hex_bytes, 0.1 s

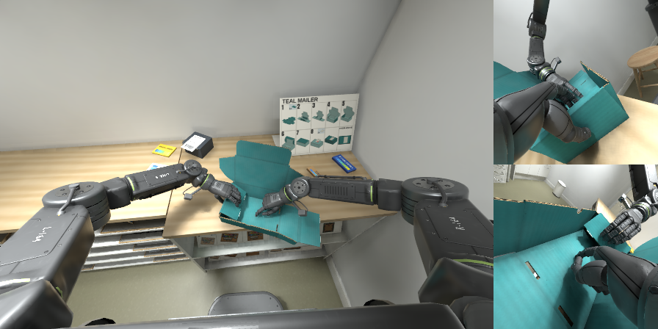R 93 644 309, -3 100 0, -100 -3 -1, 0, tips 28 65 79, 24 92 102, 4 33 54, -9 32 49, -18 31 46. L -67 598 327, 29 95 -8, -92 31 26, 48, tips 13 -12 105, 18 -72 106, 4 -72 105, -11 -70 102, -23 -70 91. Base. Head -3 48. Camera 1511, 0 74 67, 100 0 0

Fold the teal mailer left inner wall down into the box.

800800800800800800FFF8008008008008008008008008008008008008008008008008008008008008006E97F382C8017F47EC8008008127FF80082180080180F800800800800800800
